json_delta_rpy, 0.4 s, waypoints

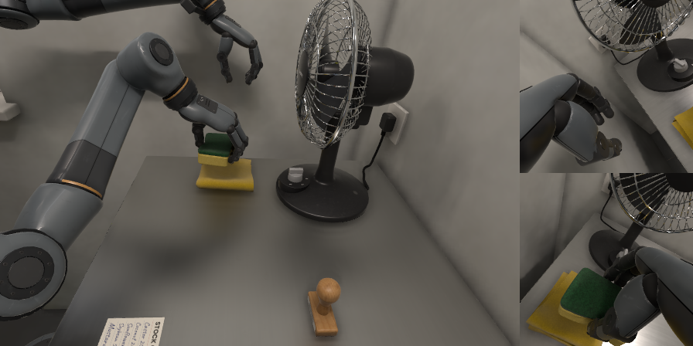R 568 -246 94, 17 14 -98, 65 -76 1, 50, tips 17 12 124, 26 79 125, 6 79 124, -15 75 122. L 711 -158 202, 1 0 -100, -70 71 -1, 30, tips 17 -24 123, 26 -70 125, 6 -70 124, -15 -70 121. Camera 192 -670 403, 65 53 -55, 66 -75 6

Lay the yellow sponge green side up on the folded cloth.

{"right": {"position": {"x": 23.3, "y": 9.9, "z": -38.0}, "rotation": {"roll": 0.3, "pitch": -0.1, "yaw": 0.4}, "grip": 0.36, "thumb": {"thumb_x": -0.2, "thumb_y": 5.2, "thumb_z": -0.2}, "index": {"index_x": -0.1, "index_y": -2.5, "index_z": -0.2}, "middle": {"middle_x": 0.0, "middle_y": -1.1, "middle_z": -0.8}, "ring": {"ring_x": -0.2, "ring_y": -2.3, "ring_z": -0.3}}, "left": {"position": {"x": -0.1, "y": -0.7, "z": -1.2}, "grip": 0.32, "thumb": {"thumb_x": -0.3, "thumb_y": 0.6, "thumb_z": -0.1}, "index": {"index_x": 0.4, "index_y": -0.4, "index_z": 0.1}, "middle": {"middle_x": 0.0, "middle_y": -0.4, "middle_z": -0.1}, "ring": {"ring_x": -0.3, "ring_y": 0.8, "ring_z": -0.1}}}
